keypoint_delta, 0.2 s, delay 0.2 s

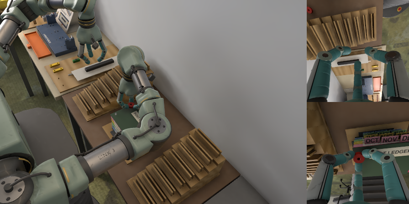R -50 758 694, -1 100 2, -4 2 -100, 20, tips 0 -16 146, 18 9 146, -14 10 145. L -212 636 830, 0 100 0, -58 0 -82, 36, tips 0 26 146, 23 -13 146, -22 -13 147. Base. Camera 870, 4 73 68, 100 -5 0

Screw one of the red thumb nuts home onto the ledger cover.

R500501498527501471484500533t501513494i482492491m513490493 L500500500t500500500i500500500m500500500 B500500500
